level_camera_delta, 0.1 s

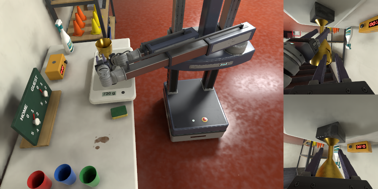R -286 881 1006, -53 53 66, -78 0 -63, 50. L -308 786 928, -29 13 95, -94 13 -31, 26. Camera 1017, -5 78 62, 100 6 0

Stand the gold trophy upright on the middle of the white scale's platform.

R512501485500503500500 L508501476500499500500
